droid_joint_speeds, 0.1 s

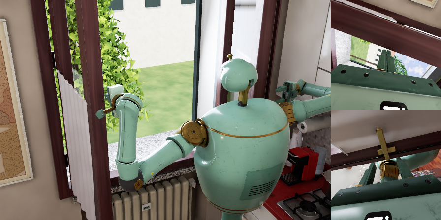R joints 61 103 -70 103 -44 129 -56, 223 -379 1620, -24 97 1, 0 1 -100, 55. L joints 135 115 -43 115 -116 121 60, 138 532 1820, 98 7 -20, 19 9 98, 0. Torso joints 756. Camera -1183 898 2423, 82 -38 -44, -42 -91 0

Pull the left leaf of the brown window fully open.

[0.00, -0.05, -0.03, -0.15, -0.11, 0.17, -0.12, 0.50, -0.34, 0.05, 0.64, -0.04, 0.05, 0.40, -0.10, 0.64, 0.000]
